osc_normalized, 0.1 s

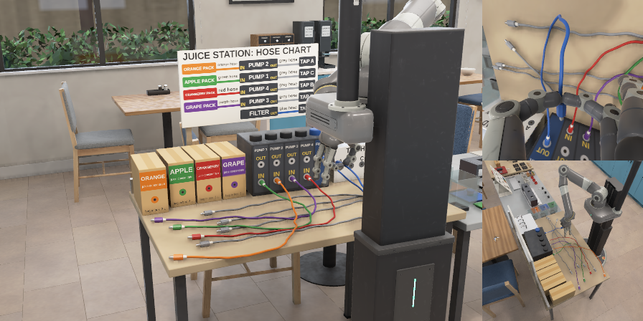R 376 -75 958, 8 -28 -96, -12 95 -29, 1, tips 0 -15 158, 30 101 174, 0 9 160, -30 94 176. Base. Camera -1181 764 1508, 92 -28 -29, -30 -96 -2

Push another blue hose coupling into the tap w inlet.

[0.025, -0.135, 0.009, -0.001, 0.002, -0.005, 1.00, 0.000, -0.015, 0.009, 0.000, 0.010, -0.005, 0.000, 0.022, 0.015, 0.000, 0.020, -0.011, 0.000, 0.000, 0.000]
